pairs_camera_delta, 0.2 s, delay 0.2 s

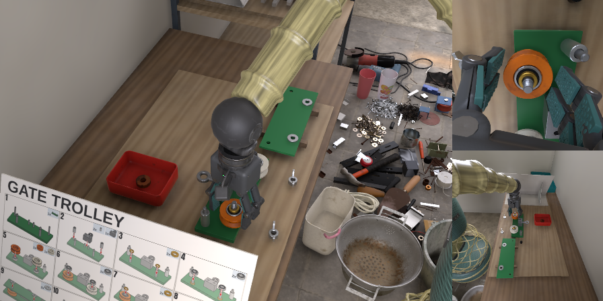R 17 114 1023, -1 69 72, -80 -43 41, 65. Camera 875, 1 -70 -72

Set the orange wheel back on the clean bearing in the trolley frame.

position x=+0 y=-9 z=-9 grip=-3
